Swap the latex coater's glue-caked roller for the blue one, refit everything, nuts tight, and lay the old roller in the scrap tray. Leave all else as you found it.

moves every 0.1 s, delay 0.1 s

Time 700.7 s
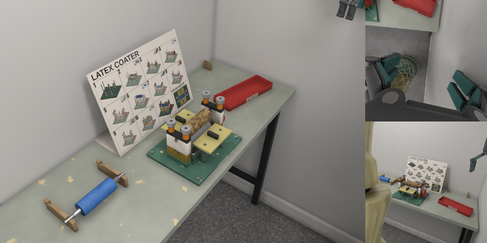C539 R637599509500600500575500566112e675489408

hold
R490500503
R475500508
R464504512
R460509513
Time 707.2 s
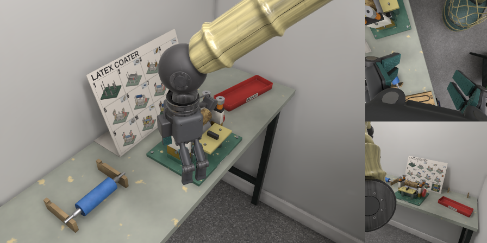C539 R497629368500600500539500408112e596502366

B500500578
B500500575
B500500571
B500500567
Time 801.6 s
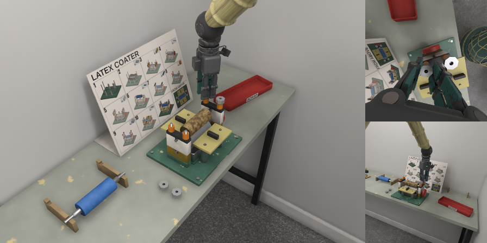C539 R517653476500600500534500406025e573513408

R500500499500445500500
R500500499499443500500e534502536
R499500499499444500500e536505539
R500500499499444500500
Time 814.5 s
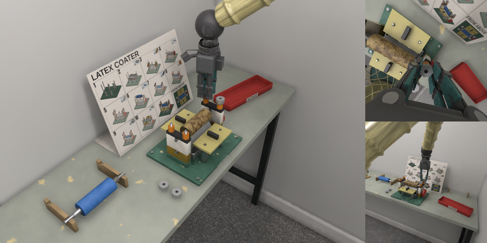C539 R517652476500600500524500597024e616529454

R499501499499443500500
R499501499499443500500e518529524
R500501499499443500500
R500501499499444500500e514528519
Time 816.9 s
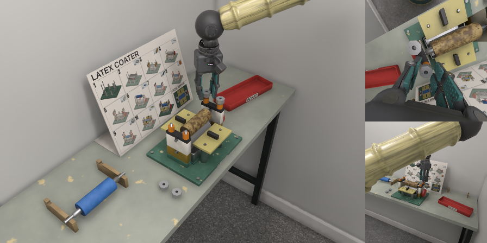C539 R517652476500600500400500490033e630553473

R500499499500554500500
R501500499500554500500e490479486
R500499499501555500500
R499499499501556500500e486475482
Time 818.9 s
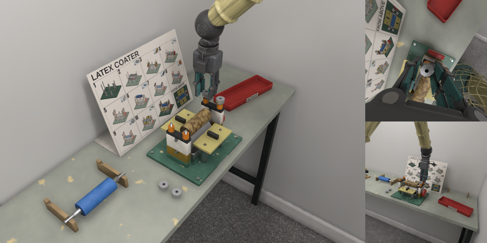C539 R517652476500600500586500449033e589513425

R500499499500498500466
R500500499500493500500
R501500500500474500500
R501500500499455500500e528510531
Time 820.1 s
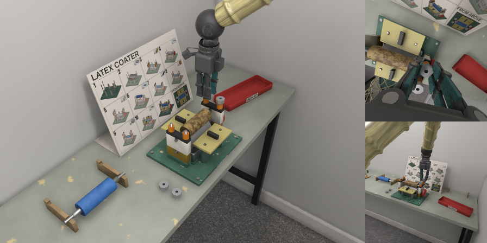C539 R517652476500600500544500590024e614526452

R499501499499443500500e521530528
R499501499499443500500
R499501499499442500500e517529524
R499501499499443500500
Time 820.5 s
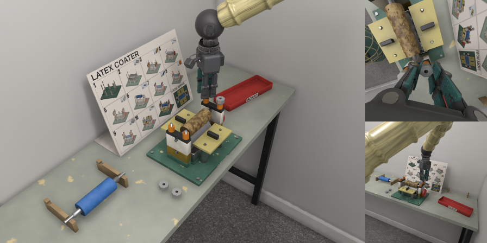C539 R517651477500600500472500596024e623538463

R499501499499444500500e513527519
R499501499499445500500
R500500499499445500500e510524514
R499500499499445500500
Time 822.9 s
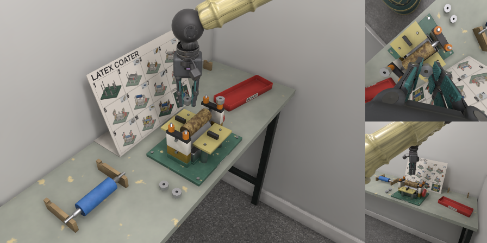C539 R501643454500600500400500502024e610539462

R474508464500542501500
R475510465500543501500
R476512466500543501500e461484464
R476517467500543501500e460488463
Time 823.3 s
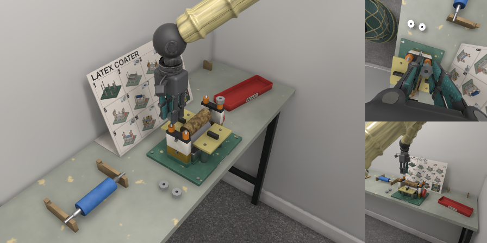C539 R488647437501600500426500568024e592530446

R477521469500543501500e459491461
R480526472500543501500
R483530476500542501500
R487535481500543501500
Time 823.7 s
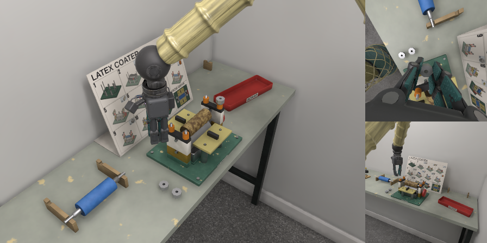C539 R478656423500600500482500598024e574526429

R490539485500543500500
R493541490500541500500
R496542495500536501500e469516477
R499541498500522501500e475519490
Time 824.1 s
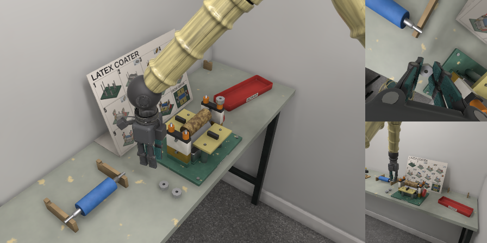C539 R474673416501600500544500590024e557529413

R501539499e479521498
R500529500e486516501
R500518500e492511501
R501507500e497504500
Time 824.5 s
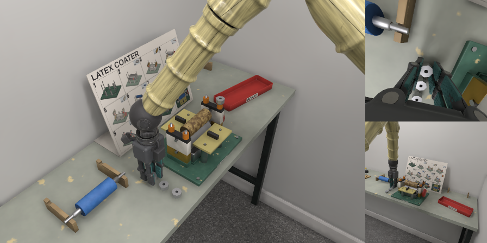C539 R473689416500600499561500579024e547537411

Re499501500
hold
hold
R501502500500500500515
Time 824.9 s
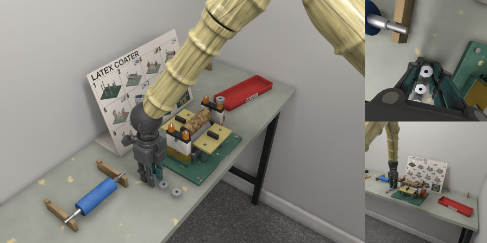C539 R473691416500600500561500580024e547538411

R501502500500500500513
hold
hold
R501496499
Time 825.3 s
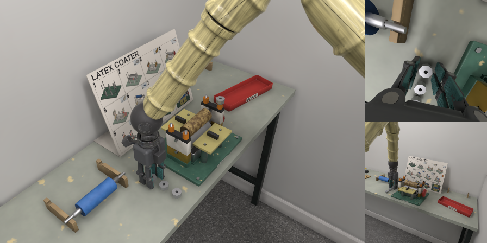C539 R473691416500600500561501579037e547538411

R500482500
R500465500500502500500
R501452501500515500500
R502448501500529500500e519468478
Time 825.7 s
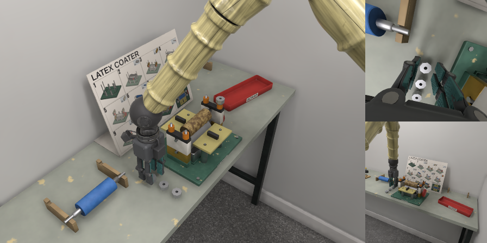C539 R473684416500600500562501579037e550533410

R505448504500538500500e520467473
R509449508500542499500e520468470
R513450512500543499500e521470469
R517453516500544500500e521473470
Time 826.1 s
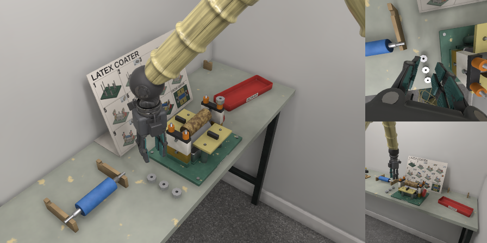C539 R476662418500600500593500538037e559519399

R522458521500543500500e521476472
R526462525500543500500e519479474
R529468528500543499500e516483477
R532474530500543499500
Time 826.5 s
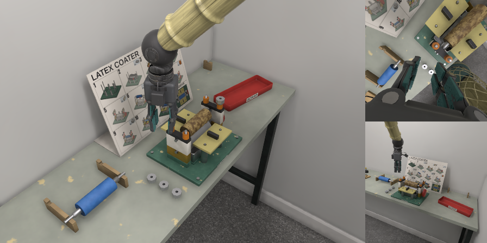C539 R485643427499600500596501474037e569508387

R535480533500542499500
R537483535500542500500
R538488535500543500500
R538491535501543499500
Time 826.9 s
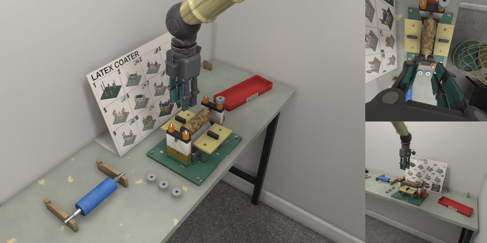C539 R500633441499600499561500421037e574503379

R538495535501542499500e494502491
R537498536500542499500e493504497
R538501536500542500500e489507499
R536506534501542499500e484509499
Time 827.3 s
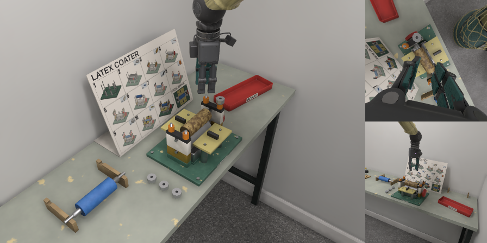C539 R514631454499600500509500400037e572503376

R526516524501540499500e477514501
R515527514501535499500
R506539506501521499500
R502543502500507500500
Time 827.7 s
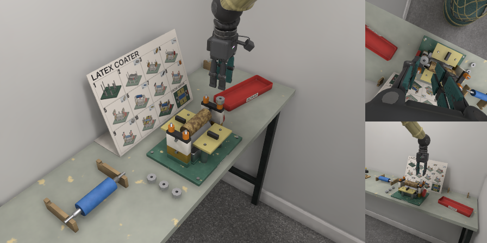C539 R528637467500600500445499417037e564509377

R501536500500501500500
R500523500
R499510498
hold
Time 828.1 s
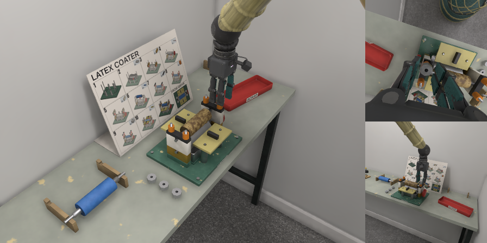C539 R528652468500600499439499421037e558515383

R500499499
hold
hold
hold
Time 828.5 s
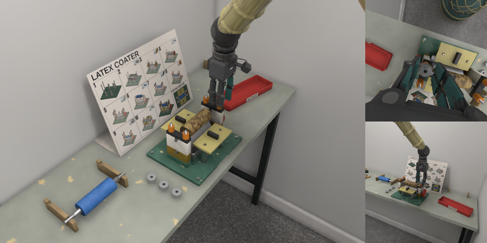C539 R528653468500600500439500421037e558515383

R500500499500500500462
R501500500
hold
hold
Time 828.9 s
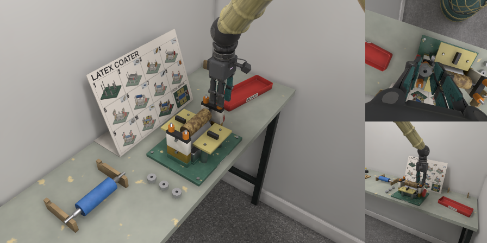C539 R528653468500600500439500421025e558515383

R499499498
hold
hold
hold
R499500499500476500500
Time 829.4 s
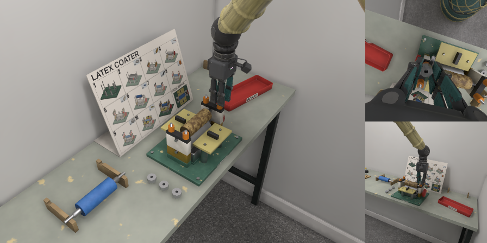C539 R528653468500600500439500421024e558515383

R499500499500452500500
R500500499500443500500e537483533
R500500499499443500500
R499500499499443500500
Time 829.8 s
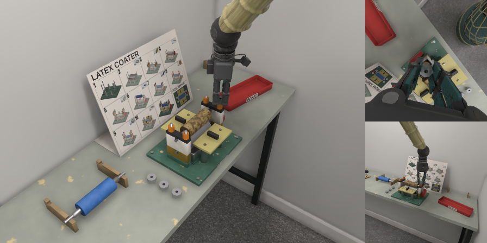C539 R528653468501600501501501400024e567510392

R500500499499442500500
R500500499499442500500e540494540
R500500499498443500500
R500500499498443500500
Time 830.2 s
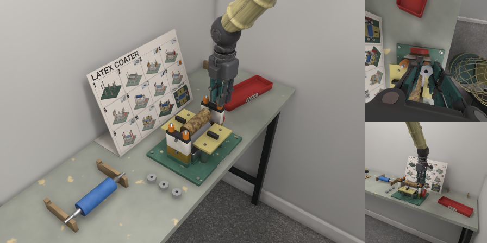C539 R528653468501600501576501435024e582506406

R500501499498443500500
R500501499499443500500e538508541
R500501499499443500500
R500501499499443499500
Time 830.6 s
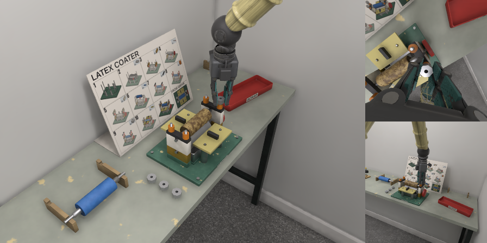C539 R528653468500600501599500515024e597507421

R500501499499444499500e535517541
R500501499499444499500
R500501499499443500500
R500501499499443500500
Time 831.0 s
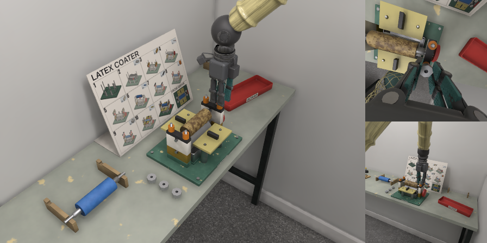C539 R528653468500600501562499578024e612514437

R500502499499443499500e531529539
R500502499499443499500
R500502499498443500500
R500502499498443500500e525533532
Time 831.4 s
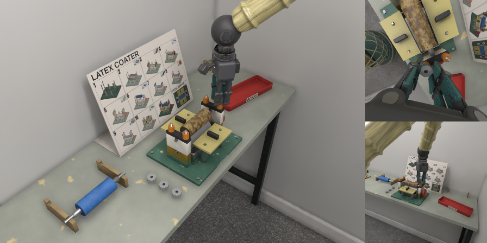C539 R528652468500600501471499596024e625524452

R500502499499444500500
R500502499499443500500e519533526
R500502499499443499500
R500502499499444499500e514531522
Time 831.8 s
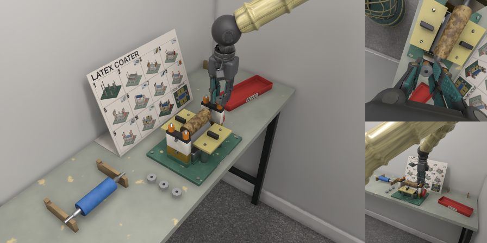C539 R528652468500600501414499551024e634537463

R500502499499446499500
R500502499499446500500e511527516
R500502499499446499500
R500502499499446499500e507525513
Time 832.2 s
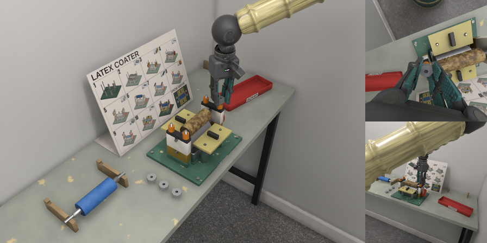C539 R528652468500600501408500462024e640548471

R499502498499446499500
R500502499499462500500
R499502498500484500500
hold
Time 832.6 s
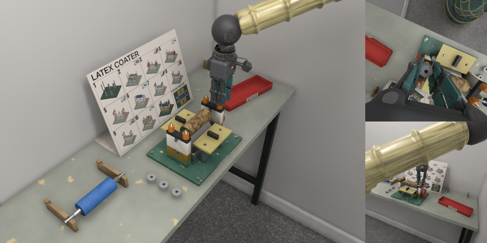C539 R529652468500600500449500414024e642556475

hold
R499502499499502500514
R499502499499507500509
R499502499500525500500e497494497
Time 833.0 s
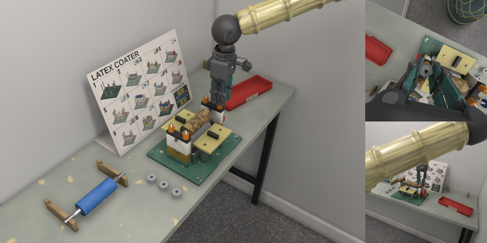C539 R528652468500600500448500415031e642556475

R500500499500543500500
R501499499500552500500e495482491
R501499499500553500500
R501500499500554500500e491477487
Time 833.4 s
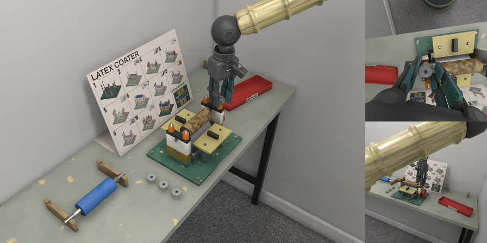C539 R528653468500600500412500453033e640551473

R500499499500556500500e490475485
R500499499501556500500
R500499499501556500500e486473481
R500498499500556500500
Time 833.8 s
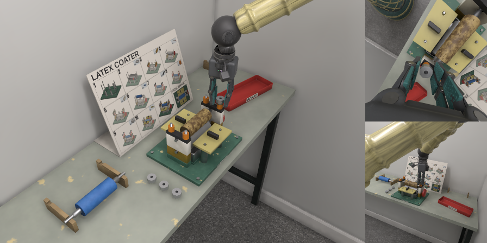C539 R528653468500600500410500543033e636540466

R500499500500556500500
R500499500500555500500e480472475
R500499499500556500500
R500499499500556500500e476473471
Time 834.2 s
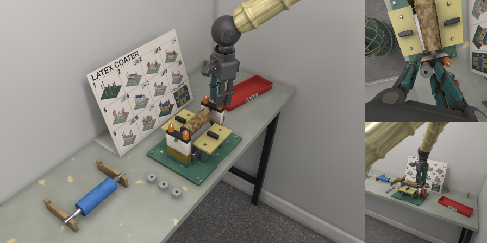C539 R528653468500600500461500592033e628528456

R500499499500556500500
R500499500500556500500e472476468
R500499500501555500500
R500499499501555500500e469480465
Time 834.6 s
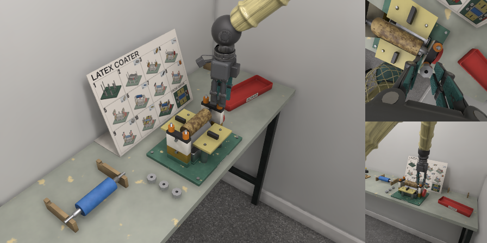C539 R528653468500600500553500585033e617517443

R500499499500556500500
R500499499500556500500
R500499500500556500500e467489465
R499499499500555500500
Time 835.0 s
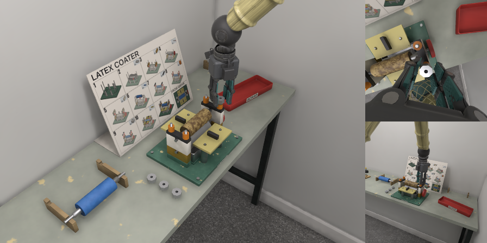C539 R528653468500600500599500517033e603509427

R500499500500555500500
R500499499500555500500e467496465
R500500499501556500500
R500500500501556500500e467501466
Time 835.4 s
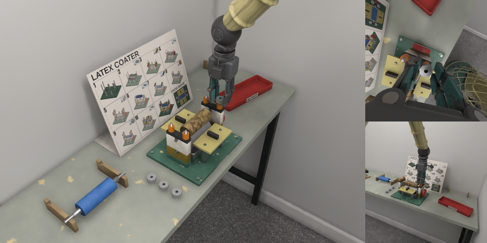C539 R528653468500600499579500438033e588507412

R500499500500554500500
R500499500500536500500
R500500499500514500500
R499500499
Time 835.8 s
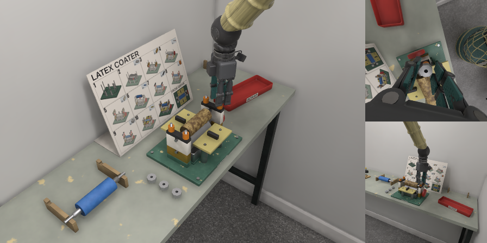C539 R528653468500600500526500403033e576508400

hold
hold
hold
R501499500500498500466
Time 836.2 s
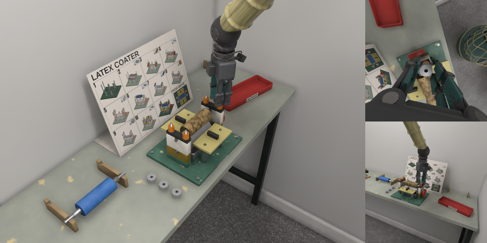C539 R528653468500600500526500403033e575508399

R501499500500494500500
R501500500500475500500
R500500499500455500500
R500500499500446500500e535497535
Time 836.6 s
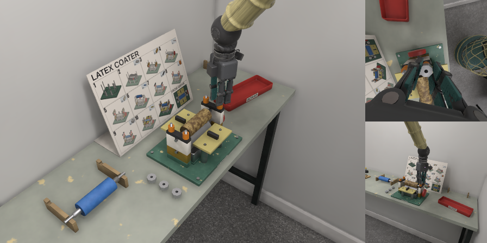C539 R528653468500600500549500413024e578507402

R500500499500443500500
R499500499499443500500
R500501499499444500500
R500501499499444500500e537509540
